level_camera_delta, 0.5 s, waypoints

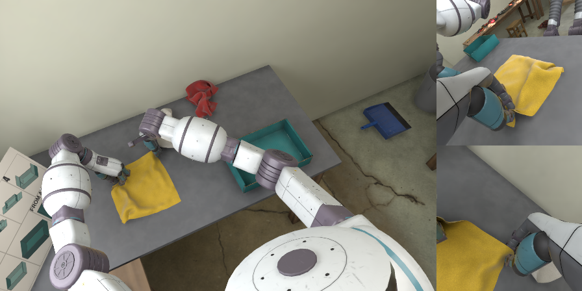R -296 1237 719, 16 95 -26, -49 31 82, 0, tips 21 56 150, 31 69 155, 6 62 151. L -440 1244 601, 2 100 0, -100 2 -2, 0, tips 21 -54 151, 29 -71 154, 6 -68 153. Base. Camera 2007, -3 85 52, 100 4 0

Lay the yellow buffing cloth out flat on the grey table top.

R500500500501500500500t504516493i498483493m500499500 L500503500500500500501t503482493i500514495m500504498 B500500500
